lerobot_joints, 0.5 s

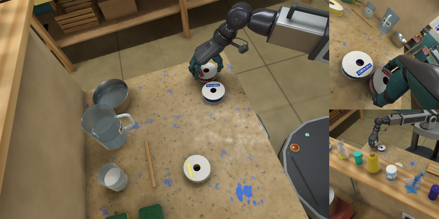R joints 38 97 103 24 -69 -41, 614 -343 29, 0 0 -100, 100 0 0, 73, tips 15 4 122, 22 91 122, 4 92 123, -13 88 120, -28 87 105. Torso joints 505. Camera 764 205 712, 5 -54 -84, -96 20 -18
{"j1.pos": 38.3, "j2.pos": 97.4, "j3.pos": 102.9, "j4.pos": 23.7, "j5.pos": -68.6, "j6.pos": -41.5, "grip.pos": 78, "thumb_x.pos": 15.2, "thumb_y.pos": 4.0, "thumb_z.pos": 122.3, "index_x.pos": 21.8, "index_y.pos": 91.0, "index_z.pos": 122.3, "middle_x.pos": 4.2, "middle_y.pos": 92.2, "middle_z.pos": 122.9, "ring_x.pos": -12.7, "ring_y.pos": 88.0, "ring_z.pos": 119.6, "little_x.pos": -28.0, "little_y.pos": 87.2, "little_z.pos": 104.9, "t1.pos": 505.0}

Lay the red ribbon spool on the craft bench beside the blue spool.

{"j1.pos": 38.3, "j2.pos": 96.1, "j3.pos": 101.8, "j4.pos": 23.8, "j5.pos": -67.3, "j6.pos": -42.0, "grip.pos": 79, "thumb_x.pos": 14.9, "thumb_y.pos": 2.8, "thumb_z.pos": 122.3, "index_x.pos": 21.6, "index_y.pos": 92.3, "index_z.pos": 122.3, "middle_x.pos": 4.2, "middle_y.pos": 93.3, "middle_z.pos": 122.9, "ring_x.pos": -12.8, "ring_y.pos": 89.2, "ring_z.pos": 119.6, "little_x.pos": -28.0, "little_y.pos": 88.2, "little_z.pos": 104.9, "t1.pos": 504.8}
